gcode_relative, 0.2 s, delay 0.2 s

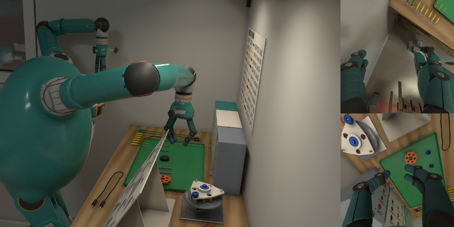R 417 -285 201, 0 0 -100, -65 76 0, 30, tips 0 -24 146, 12 24 147, -12 23 147. L 253 375 298, 0 0 -100, 0 -100 0, 126, tips 0 75 145, 12 -74 147, -12 -74 147. Base. Camera -59 -1386 691, 35 88 -31, 94 -34 7

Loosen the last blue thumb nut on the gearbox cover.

T1 G91 G1 X6.2 Y-51.7 Z-11.1 A0.4 B0.4 C-15.8 S30.0
